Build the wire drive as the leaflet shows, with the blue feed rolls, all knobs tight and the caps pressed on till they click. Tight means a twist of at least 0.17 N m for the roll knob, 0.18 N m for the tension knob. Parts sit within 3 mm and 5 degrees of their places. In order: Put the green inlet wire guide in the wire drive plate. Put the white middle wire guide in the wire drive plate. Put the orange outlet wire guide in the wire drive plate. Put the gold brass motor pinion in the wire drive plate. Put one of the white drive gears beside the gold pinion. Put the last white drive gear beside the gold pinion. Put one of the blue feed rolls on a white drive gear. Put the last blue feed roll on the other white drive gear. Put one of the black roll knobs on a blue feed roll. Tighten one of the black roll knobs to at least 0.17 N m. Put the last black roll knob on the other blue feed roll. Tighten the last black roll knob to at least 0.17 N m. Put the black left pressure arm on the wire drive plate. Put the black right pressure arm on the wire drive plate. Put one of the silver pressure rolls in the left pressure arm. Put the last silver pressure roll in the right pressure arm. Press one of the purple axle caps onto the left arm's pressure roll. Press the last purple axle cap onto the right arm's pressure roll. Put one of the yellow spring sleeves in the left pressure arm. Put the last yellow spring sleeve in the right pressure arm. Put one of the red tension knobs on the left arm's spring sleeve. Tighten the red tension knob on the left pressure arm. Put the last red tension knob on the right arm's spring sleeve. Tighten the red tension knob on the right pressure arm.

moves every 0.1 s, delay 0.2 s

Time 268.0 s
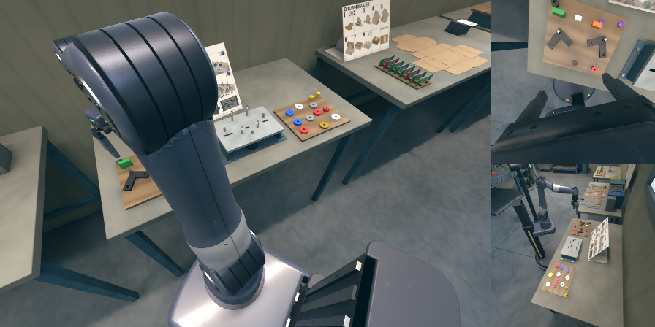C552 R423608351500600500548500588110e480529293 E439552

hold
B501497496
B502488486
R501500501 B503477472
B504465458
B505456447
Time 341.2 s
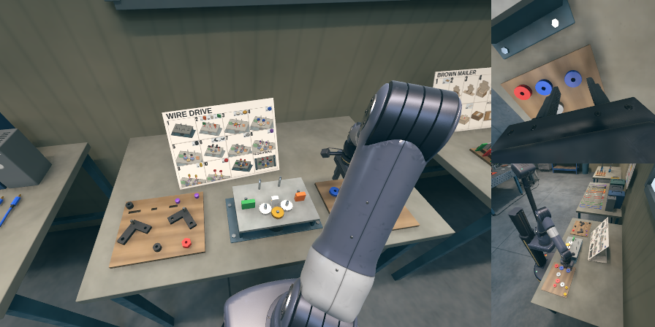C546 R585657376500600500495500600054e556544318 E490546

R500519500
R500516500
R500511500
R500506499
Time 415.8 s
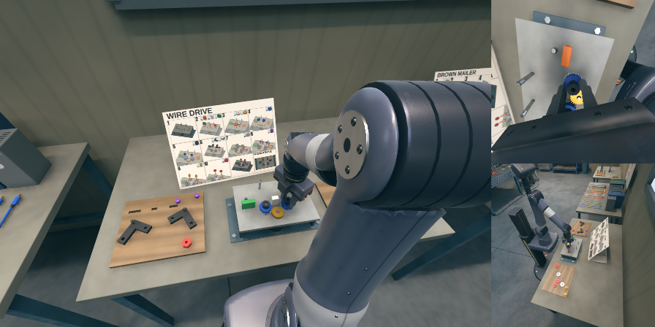C546 R533644350500600500575500434029e532529287 E490546

R500500499500444500500
R500499499500444500500
R500499500500444500500
R501500500500444500500
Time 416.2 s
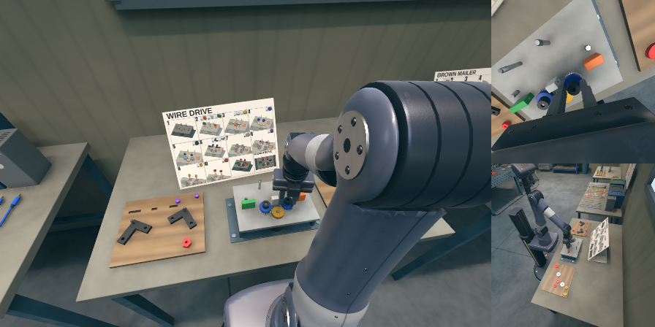C546 R533644350500600500599500512029e532529286 E490546

R501500500500444500500
R501500500500444500500
R500500500500444500500
R500500500500445500500
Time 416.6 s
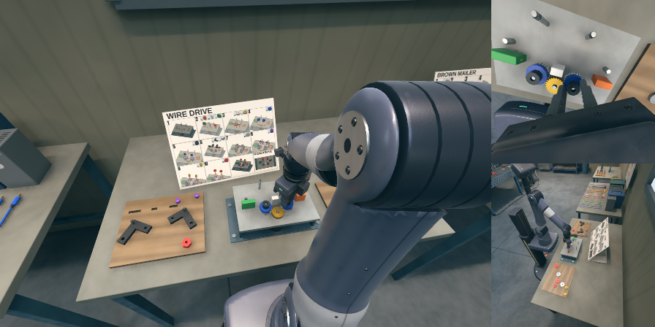C546 R533644350500600500557500582029e532529287 E490546

R500500500500444500500
R501500500500444500500
R501499499500444500500
R500499499500445500500
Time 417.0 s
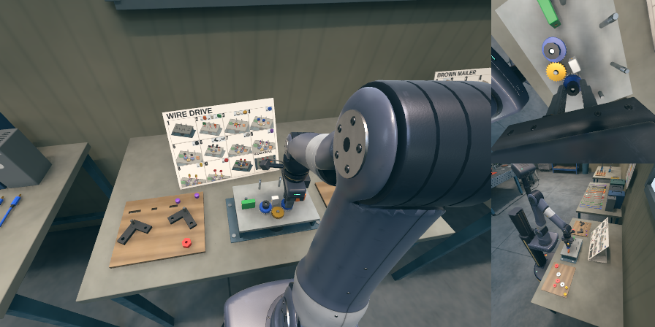C546 R533644350500600500478500597029e532529287 E490546

R500500499501444500500
R501500500501448500500
R501500500500468500500
hold
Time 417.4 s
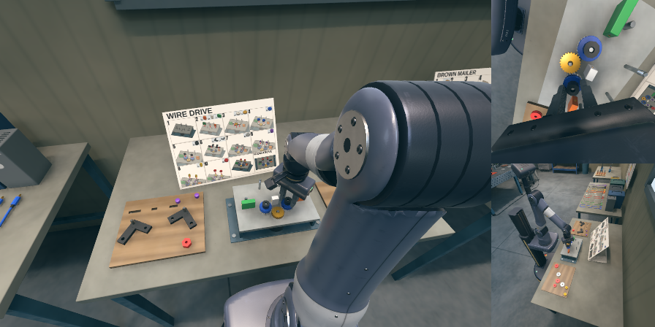C546 R533644350500600500414500551029e532529287 E490546

R500500500500498500500
R500500499500500500471
hold
hold
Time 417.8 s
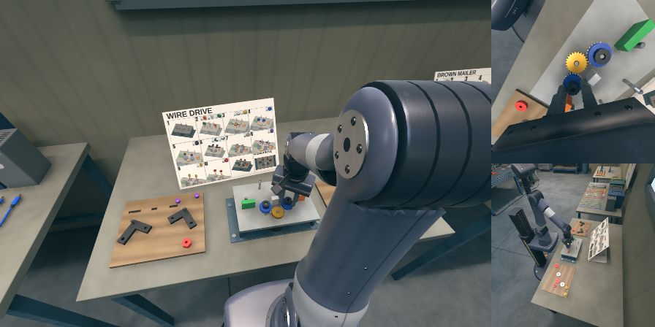C546 R533644350500600500409500541024e532529287 E490546

R500499500
R500499500500504500500
R500499500500523500500
R500499500500544500500
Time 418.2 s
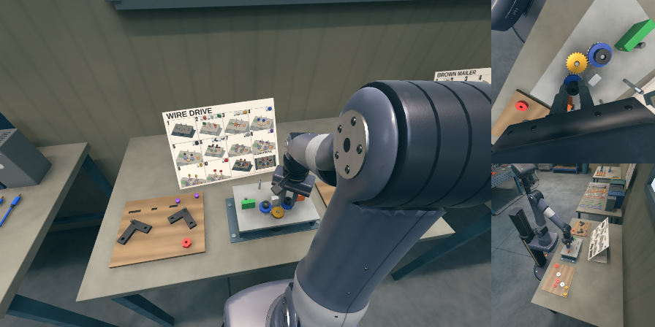C546 R533644350500600500410500544022e532529287 E490546

R500499500500554500500
R500499500500556500500
R500499500500556500500
R500499500500556500500
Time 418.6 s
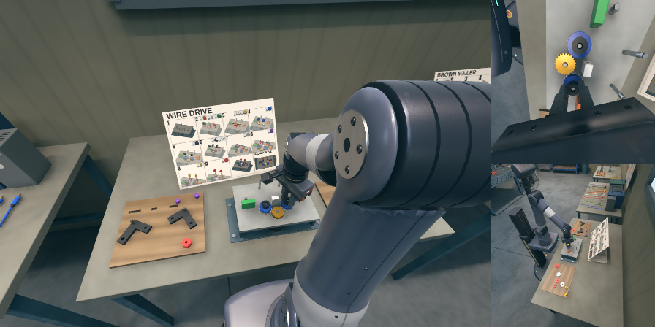C546 R533644350500600500463500593022e532529287 E490546

R500499500500556500500
R500499500500556500500
R500499500500556500500
R500499500500555500500
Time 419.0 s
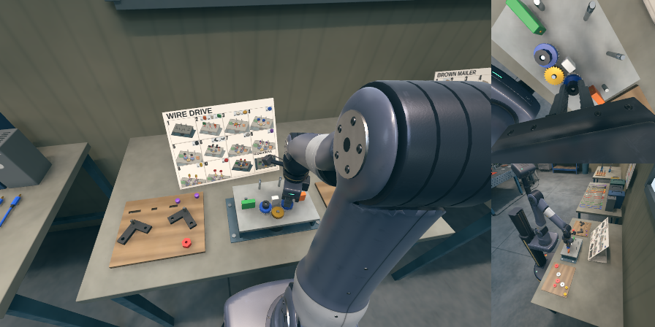C546 R533644350500600500544500590022e532529287 E490546

R500499500500555500500
R500499500500556500500
R500499500500556500500
R500499500500555500500
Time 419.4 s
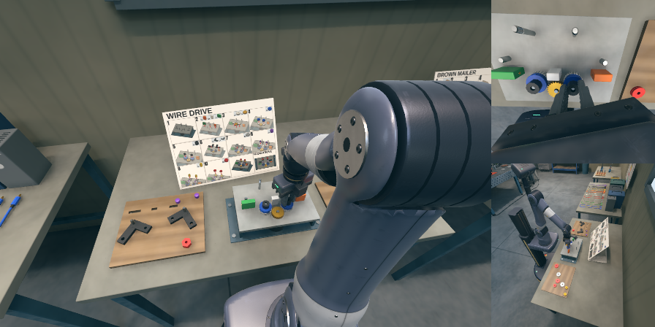C546 R533644350500600500596500527022e532529287 E490546

R500499500500556500500
R499499500500556500500
R499499500500556500500
R500499500500555500500
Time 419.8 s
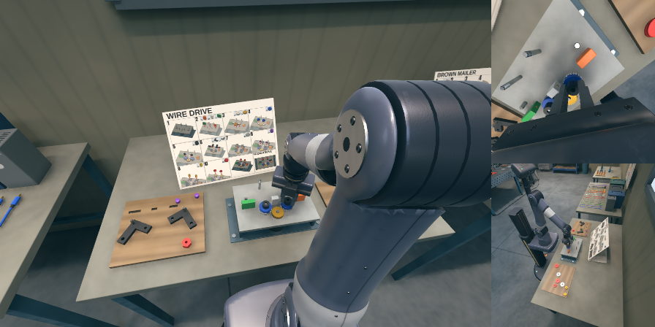C546 R533644350500600500585500447022e532529287 E490546

R500499500500555500500
R500499501500556500500
R500499501500556500500
R500499501500556500500
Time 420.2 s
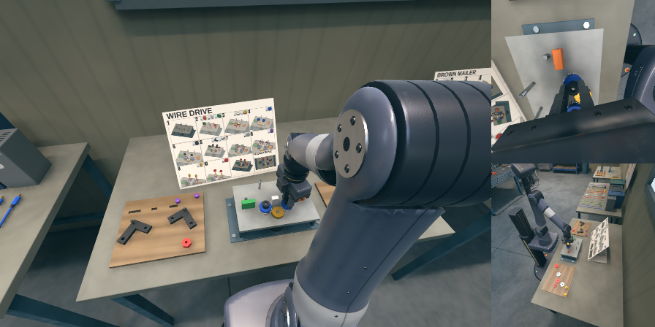C546 R533644350500600500518500402022e532529287 E490546

R500499501500556500500
R500499501500553500500
R500499501500533500500
hold
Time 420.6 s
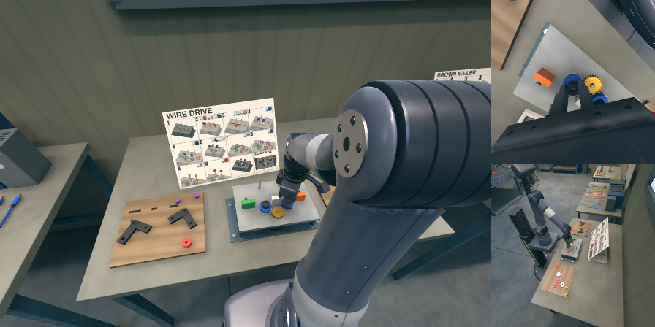C546 R533644350500600500440500420022e532529287 E490546

hold
R500499501500500500500
hold
hold
R500499501500499500515
R500499501500499500507
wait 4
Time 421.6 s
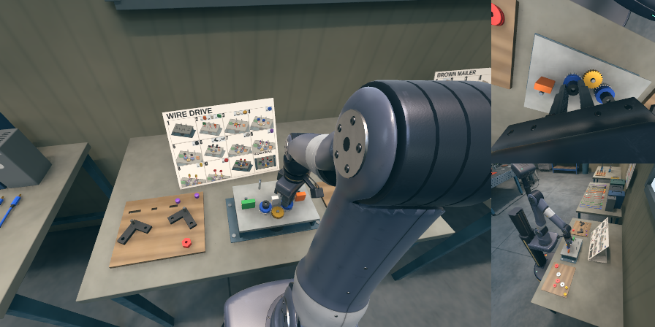C546 R533644350500600500432500427022e532529287 E490546

hold
hold
R500500499500496500500
R500500499500477500500
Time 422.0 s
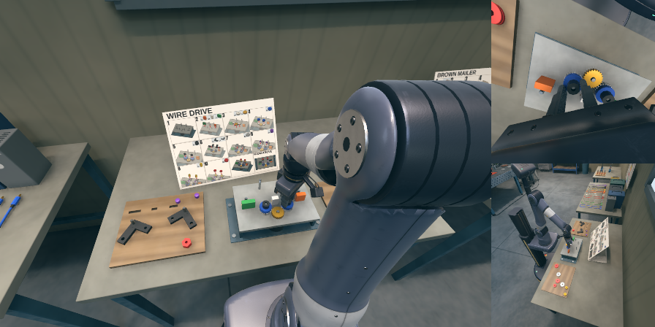C546 R533644350500600500432500426029e532529287 E490546

R500500500500456500500
R500500500500446500500
R501500500500444500500
R501500500500445500500
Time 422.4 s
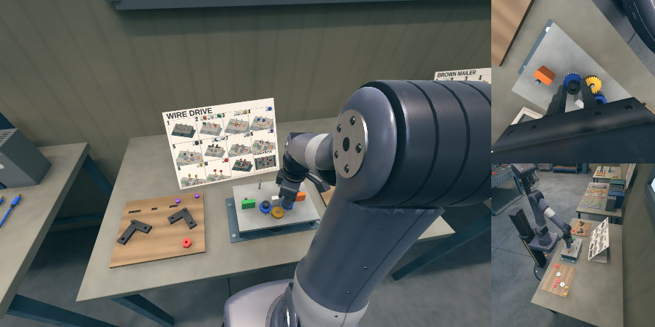C546 R533644350500600500481500402029e532529287 E490546

R500499499500444500500
R500499499500444500500
R501500499500444500500
R501500500500445500500
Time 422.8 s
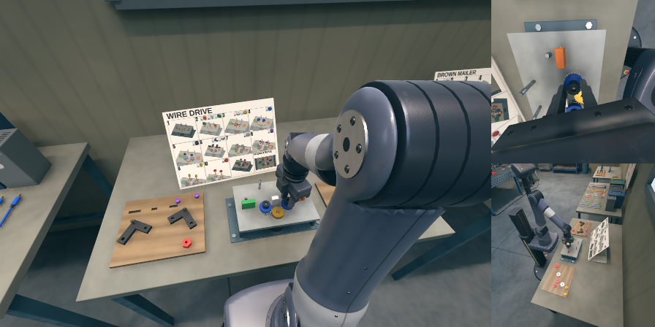C546 R533644350500600500560500420029e532529287 E490546

R500500500500445500500
R500500499500444500500
R500500499500444500500
R500499500500444500500
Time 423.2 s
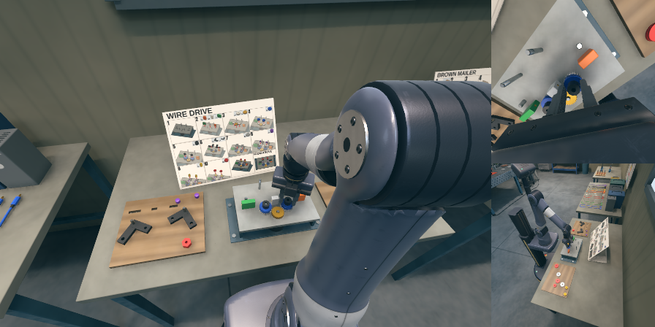C546 R533644350500600500600500491029e532529287 E490546

R500499500500444500500
R501500500500445500500
R501500500500444500500
R500500500500444500500
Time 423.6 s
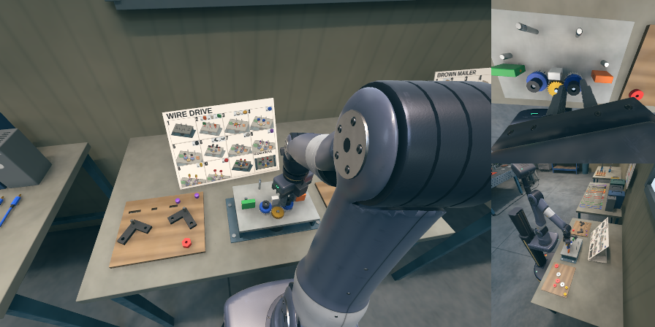C546 R533644350500600500574500568029e532529287 E490546

R500500500500444500500
R501500500500444500500
R501500500500445500500
R500499500500445500500
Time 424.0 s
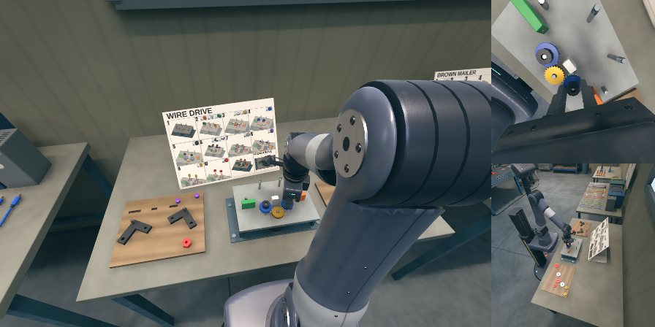C546 R533644350500600500498500600029e532529287 E490546

R500499500501445500500
R501500500501444500500
R501500499500448500500
R500500500500468500500
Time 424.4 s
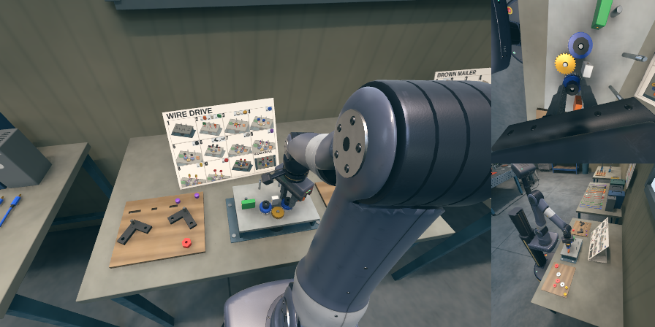C546 R533644350500600500425500566029e532529287 E490546

R500500500500488500500
hold
R501499500500501500471
hold
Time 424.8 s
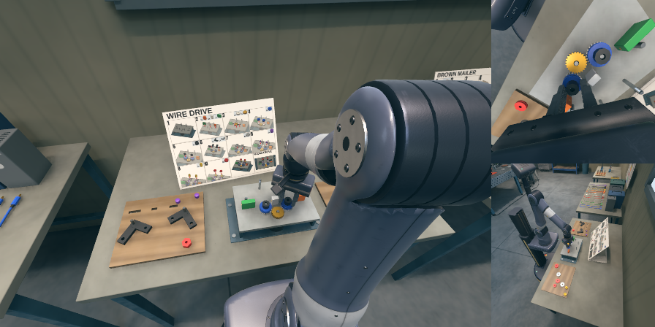C546 R533644350500600500409500541029e532529287 E490546

R500500500500500500500
hold
R499500500500504500500
R499500500500523500500
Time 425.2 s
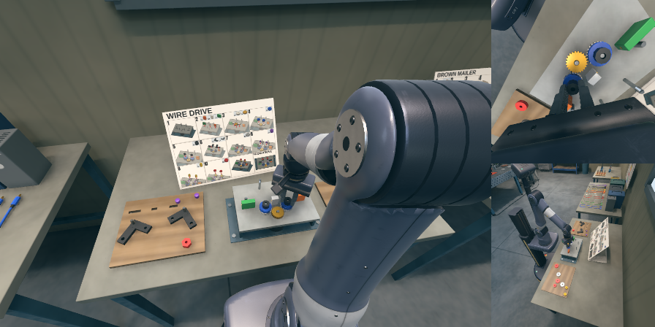C546 R533644350500600500409500542022e532529287 E490546

R499500499500544500500
R499500499500554500500
R499500499500556500500
R499500500500557500500
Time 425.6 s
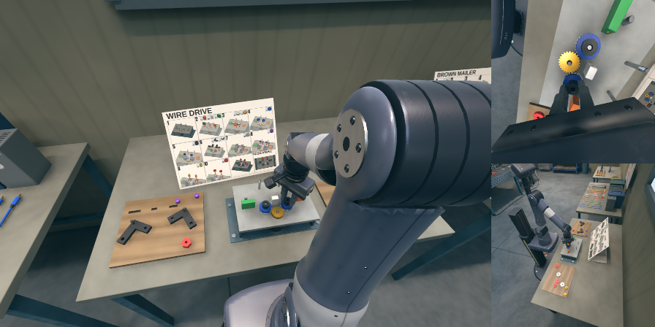C546 R533644350500600500443500582022e532529287 E490546

R499500500500557500500
R499500500500557500500
R499500501500556500500
R499500501500556500500
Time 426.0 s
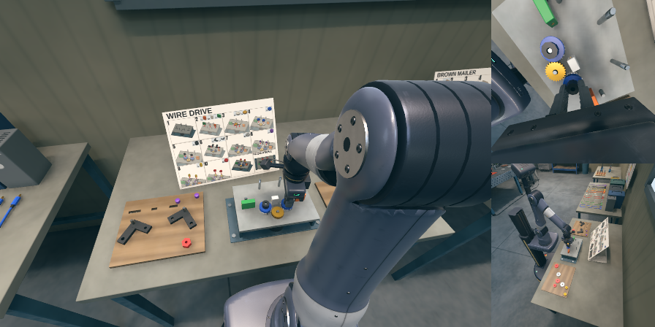C546 R533644350500600500523500597022e532529287 E490546

R499500501500557500500
R499500501500556500500
R499500501500557500500
R499500501500557500500
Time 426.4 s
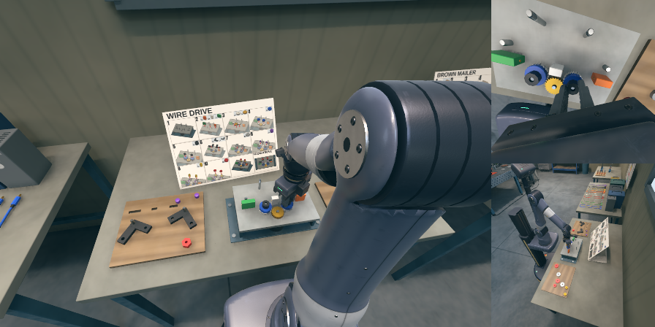C546 R533644350500600500588500548022e532529287 E490546

R500500501500556500500
R500500501500557500500
R500500501500556500500
R500500501501556500500
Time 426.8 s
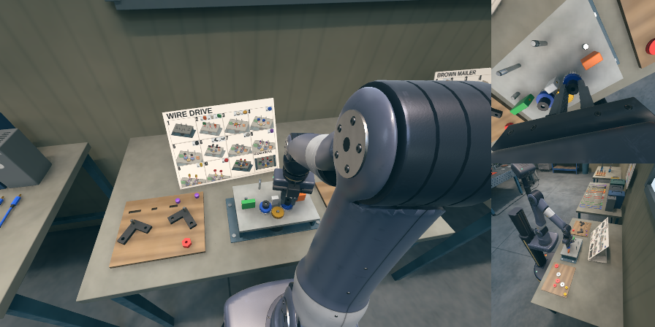C546 R533644350500600500594500466022e532529287 E490546

R501500501501556500500
R501500501500557500500
R501500501500556500500
R501500501500556500500
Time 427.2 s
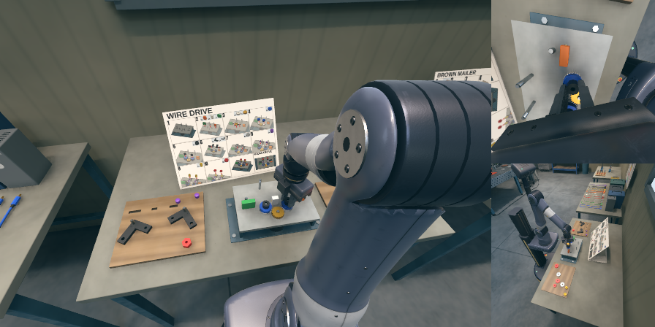C546 R533644350500600500538500407022e532529287 E490546

R501500501500556500500
R502500500500556499500
R502499500500552499500
R502499500500533500500
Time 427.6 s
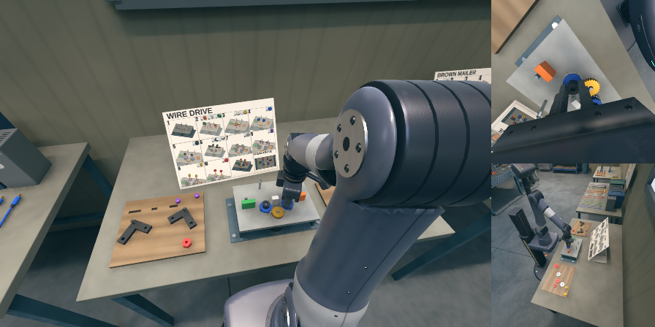C546 R533644350500600500456500410022e532529287 E490546

hold
hold
hold
R501499500500500499514
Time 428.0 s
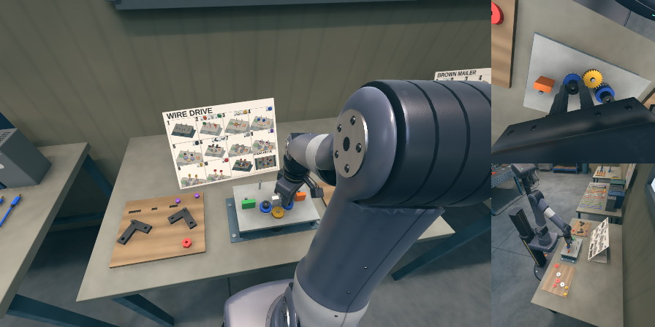C546 R533644350500600500432500427022e533529287 E490546

R501499500500500500507
hold
hold
R500500499500487499500
R500500499500465499500
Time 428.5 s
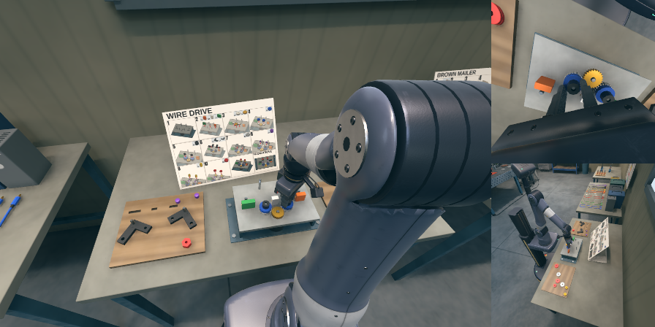C546 R533644350500600500432500427029e532529287 E490546

R500500500500450500500
R501500500500445500500
R501500499500445500500
R500500499500444500500
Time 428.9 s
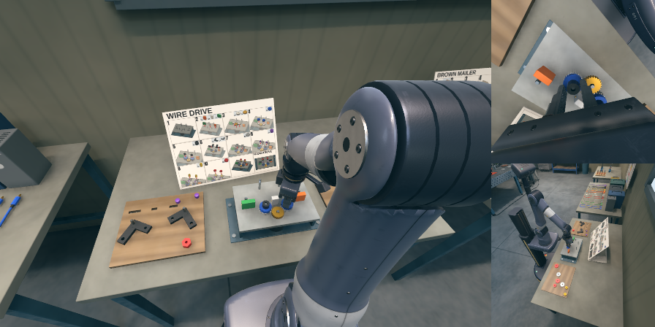C546 R533644350500600500481500402029e532529287 E490546

R500500500500444500500
R500500500500444500500
R500500500499445500500
R501500500499445500500
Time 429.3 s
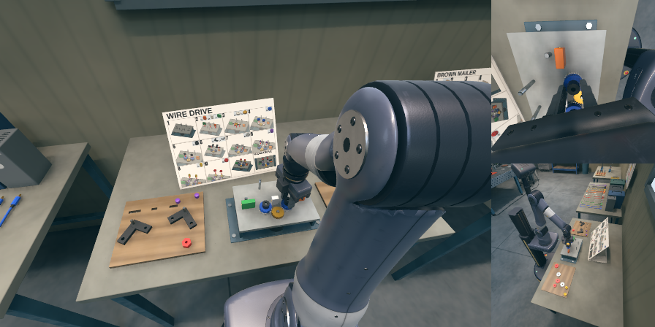C546 R533644350500600501560500420029e532529287 E490546

R501500500500444500500
R500500499500444500500
R500499499500444500500
R500500500500444500500
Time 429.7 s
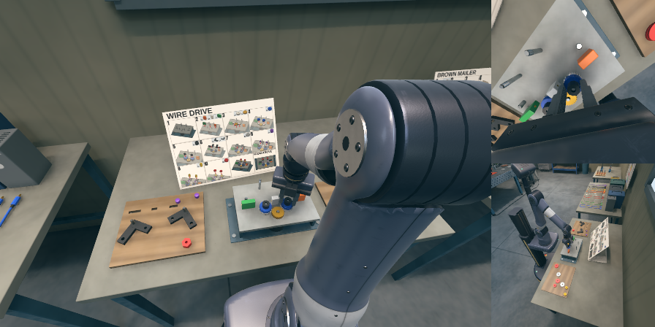C546 R533644350500600500600500490029e532529287 E490546

R500500500500444500500
R500500500500444500500
R501499500500444500500
R501499500500445500500
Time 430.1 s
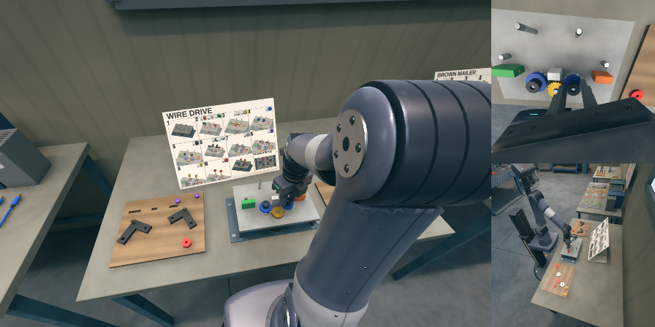C546 R533644350500600500573500568029e532529287 E490546

R500499500500445500500
R500500500500444500500
R500500500500444500500
R500500499500445500500
